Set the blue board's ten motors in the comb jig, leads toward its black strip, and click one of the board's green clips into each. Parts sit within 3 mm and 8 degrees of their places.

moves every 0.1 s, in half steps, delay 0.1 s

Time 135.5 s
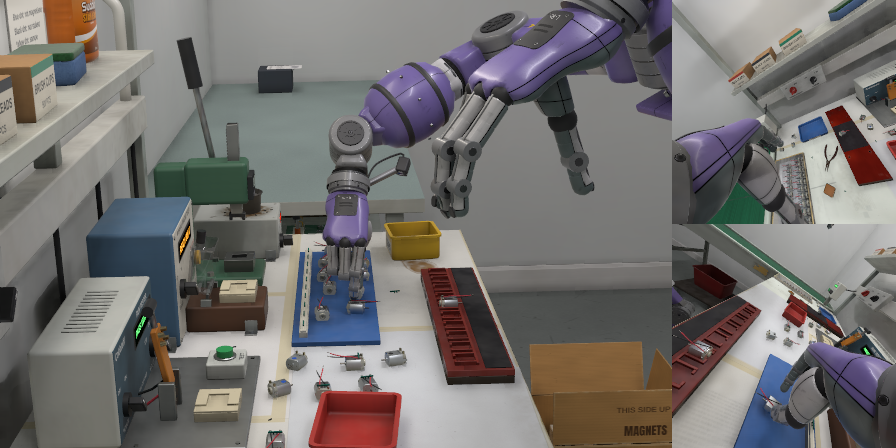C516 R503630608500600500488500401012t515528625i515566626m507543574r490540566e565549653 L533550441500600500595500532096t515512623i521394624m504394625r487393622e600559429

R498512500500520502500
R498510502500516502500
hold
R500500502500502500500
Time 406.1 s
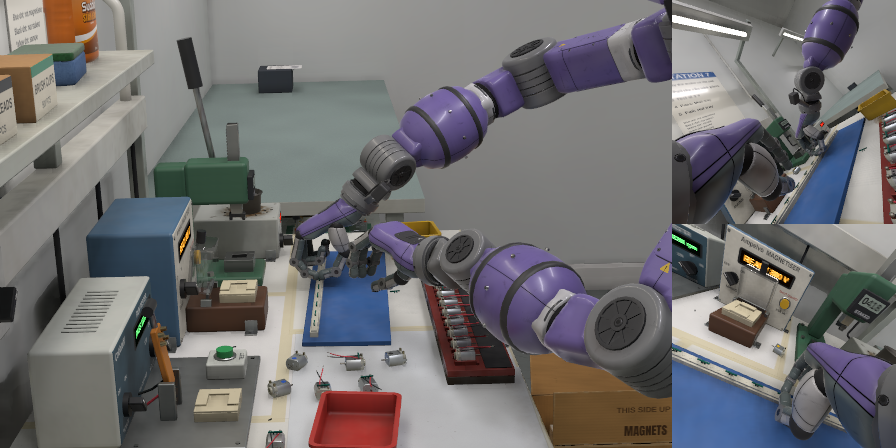C516 R489638638495599488401497513000t517539606i519552608m507543568r490541560e579561666 L510621595454573550544568441010t515466624i521441626m504441625r488440622e575603489

R500494498
R500488500
R502480500
R511462492
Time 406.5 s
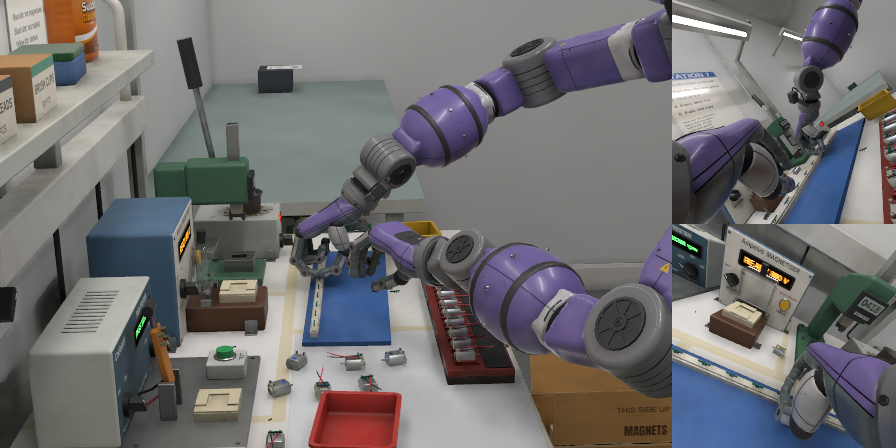C516 R489637638495599488401497513000t517540606i519552608m507543568r490541560e580560666 L510621595454573550544568441010t515466624i521441626m504441625r488440622e575603489

R525448481
R549450465e529470525
R568462449500498500500e537478526
R577480442
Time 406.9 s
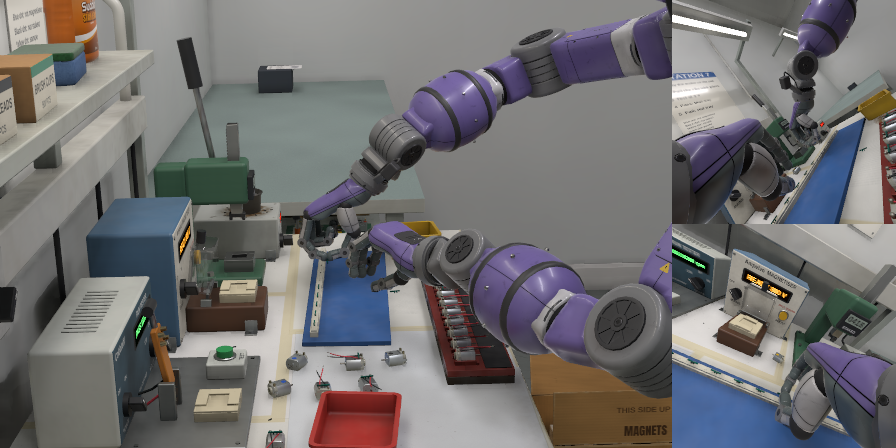C516 R496627633495599488401496513000t517540606i519552608m507543568r490541560e586555671 L510621595454573550544568441010t515466624i521441626m504441625r488440622e575603489

R579496441500498498500
R579502441500498498500
R579500441
R579500441
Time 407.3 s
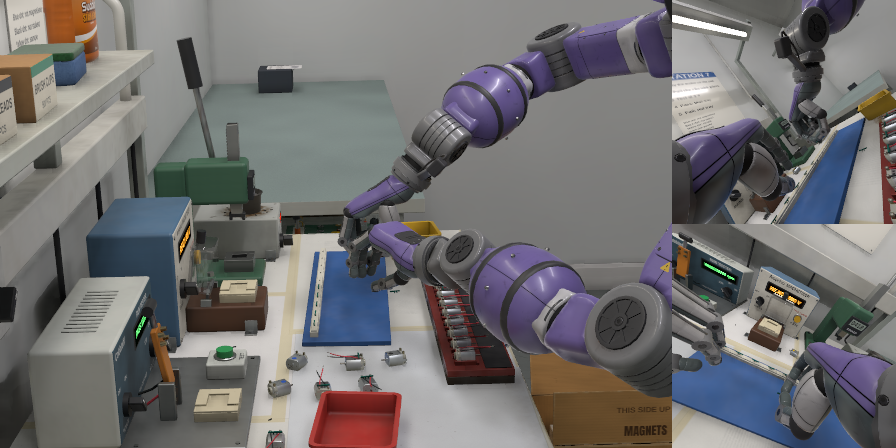C516 R510626623495599488401496512000t517540606i519552608m507543568r490541560e591556674 L510621595454573550544568441010t515466624i521441626m504441625r488440622e575603489

R579504441500498498500
R579510441e506512501
R575516444500498500500e499514496
R559520455500498500500
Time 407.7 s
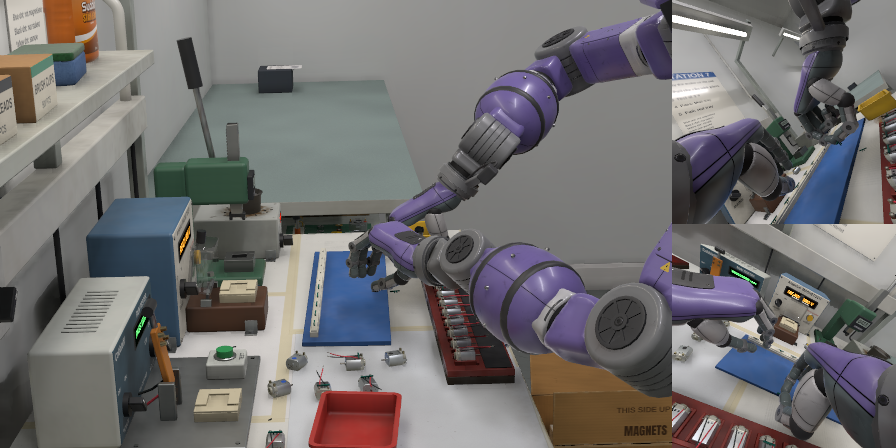C516 R527626611495599488401497511000t517540606i519552608m507543568r490541560e594558675 L510621595454573551544568441010t515466624i521441626m504441625r488440622e575603489

R538524471
R518524487
R506522497
R500516500
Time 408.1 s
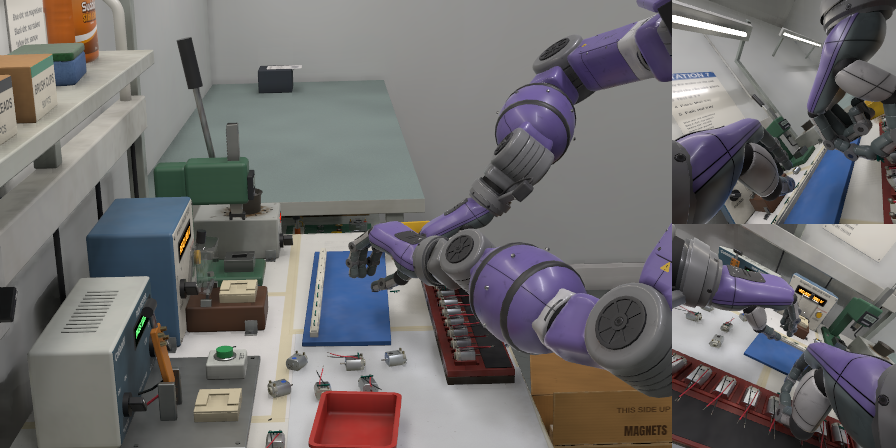C516 R536631604495599488401496511000t517540606i519552608m507543568r490541560e594562673 L510621595454573550544568441010t515466624i521441626m504441625r488440622e575603489

R500508500
hold
hold
hold
hold
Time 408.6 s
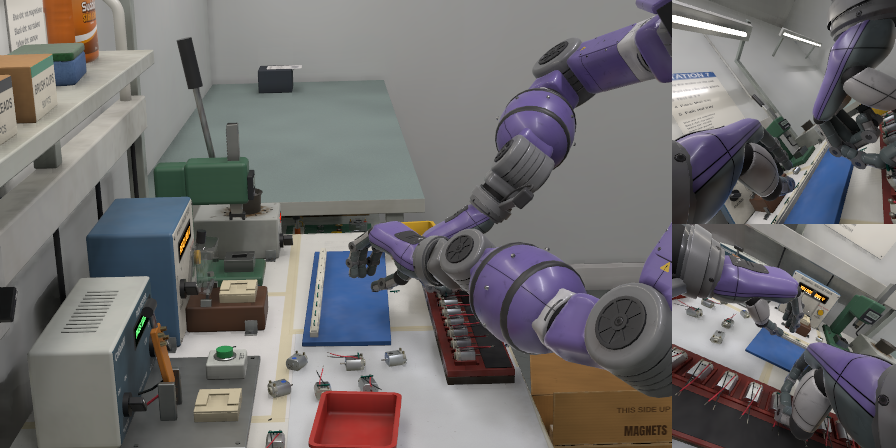C516 R536633604495599488401497510000t517540606i519552608m507543568r490541560e594563673 L510621595454573550544568441010t515466624i521441626m504441625r488440622e575603489

hold
R500502500
R500502500500502500500
R500504500
R498504500
R500504500
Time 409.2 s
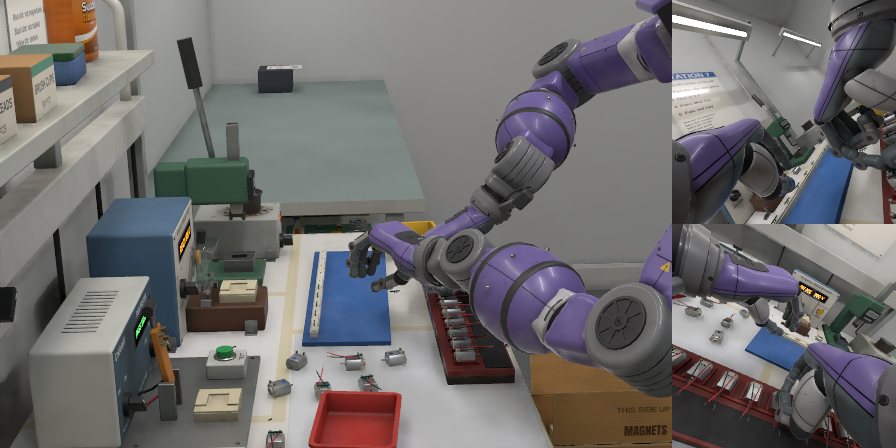C516 R536633604495599488401497511000t517540606i519552608m507543568r490541560e594563673 L510621595454573550544568441010t515466624i521441626m504441625r488440622e575603489

hold
hold
hold
R500502500
R500502498
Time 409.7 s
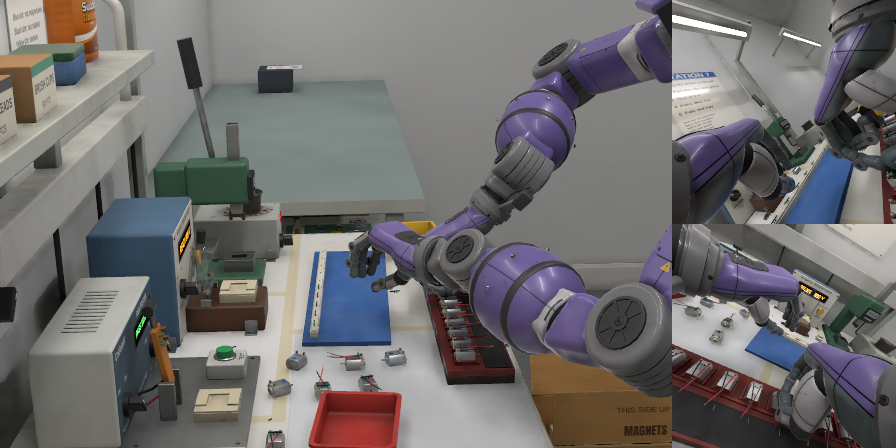C516 R536633604495599488401496511000t517540606i519552608m507543568r490541560e593563673 L510621595454573550544568441010t515466624i521441626m504441625r488440622e575603489

hold
hold
hold
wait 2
R500500500
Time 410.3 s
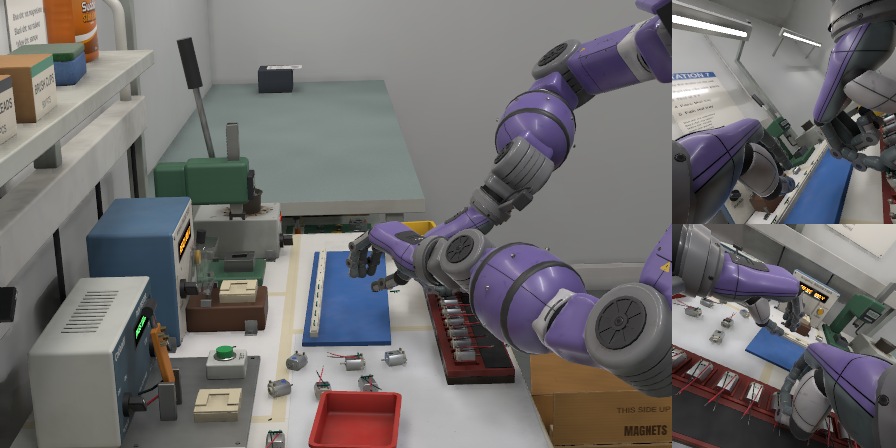C516 R536633604495599488401496511000t517540606i519552608m507543568r490541560e593563673 L510621595454573550544568441010t515466624i521441626m504441625r488440622e575603489

R500498500500502500500
hold
R502500500
R502502502
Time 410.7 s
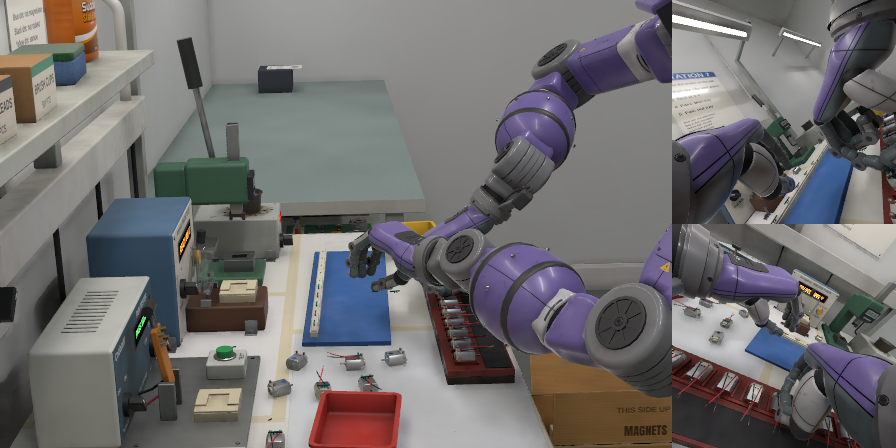C516 R536633604495599488401496512000t517540606i519552608m507543568r490541560e593563673 L510621595454573550544568441010t515466624i521441626m504441625r488440622e575603489

R500504502
hold
hold
hold
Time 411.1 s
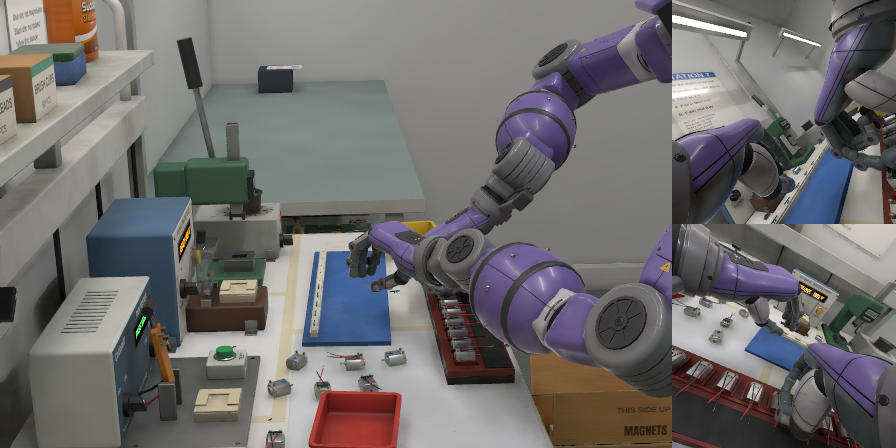C516 R536633604495599488401496512000t517540606i519552608m507543568r490541560e593563673 L510621595454573550544568441010t515466624i521441626m504441625r488440622e575603489

R500502500
hold
R500502498t501502500i501497498m500501499
hold
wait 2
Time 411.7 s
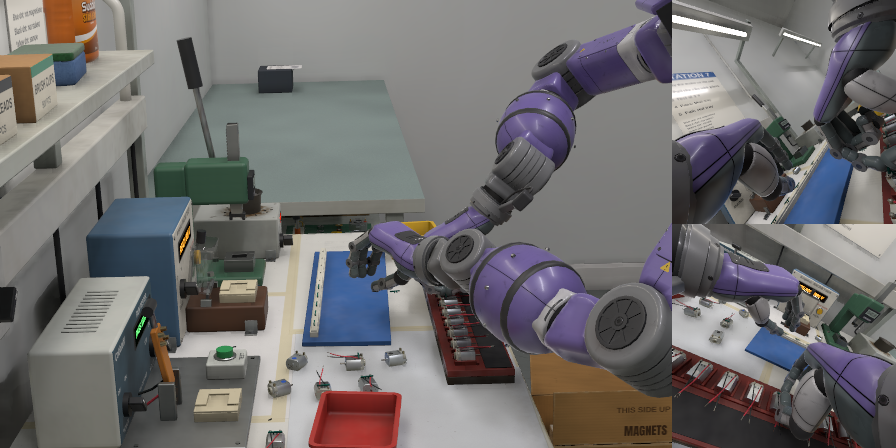C516 R536633604495599488401496512000t518540606i520552608m507544567r490541560e593563673 L510621595454573550544568441010t515466624i521441626m504441625r488440622e575603489

hold
R500500500
R500498500
hold
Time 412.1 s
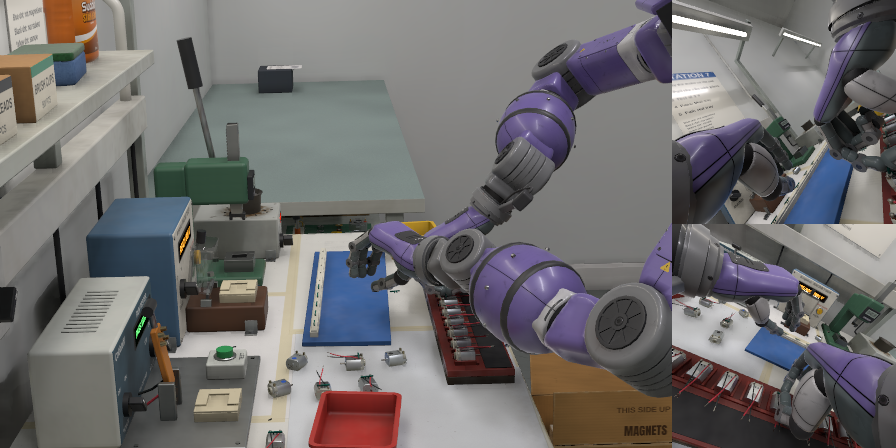C516 R536633604495599488401496512000t518540606i520552608m507544567r490541560e593563673 L510621595454573550544568441010t515466624i521441626m504441625r488440622e575603489

hold
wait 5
R500500500500502500500
R500500502500504500500
R500502502500504500500
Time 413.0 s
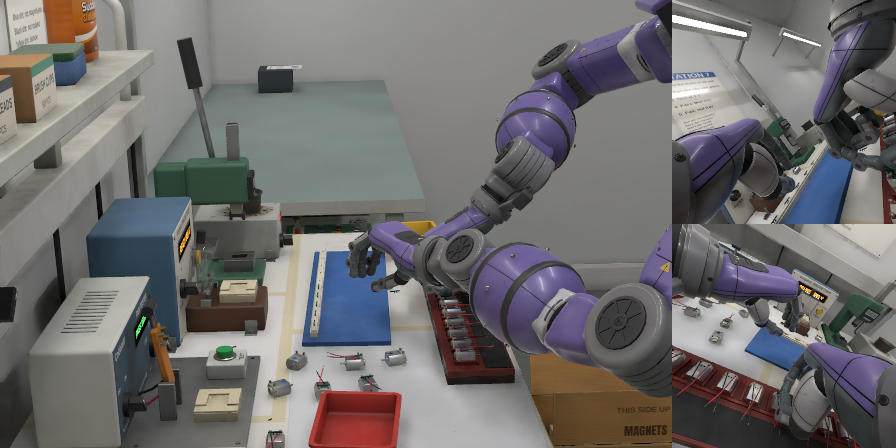C516 R536633604495599488401496513000t518540606i520552608m507544567r490541560e593563673 L510621595454573550544568441010t515466624i521441626m504441625r488440622e575603489

R500504500
hold
hold
hold
